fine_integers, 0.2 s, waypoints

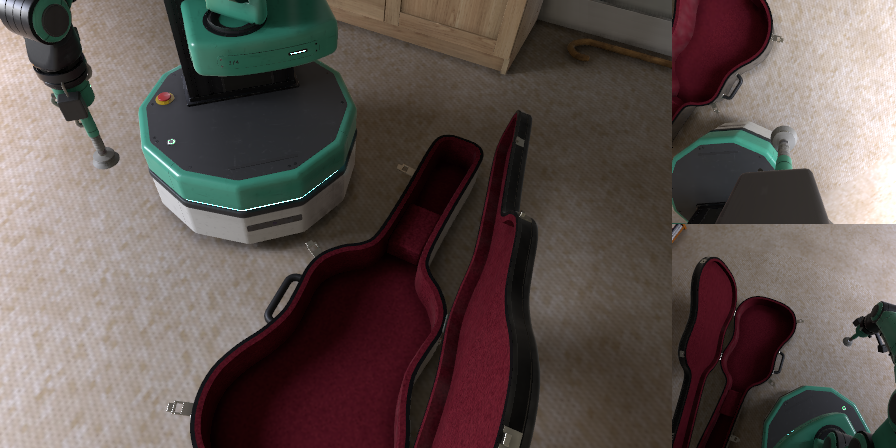R 361 -280 488, 0 0 -100, 0 -100 0, 40. Camera 1090 -82 1153, -58 17 -80, 28 96 0
36125,-27981,48765,31413,0,-8,4000

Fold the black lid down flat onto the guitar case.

38203,-24090,48136,30838,541,1003,4000
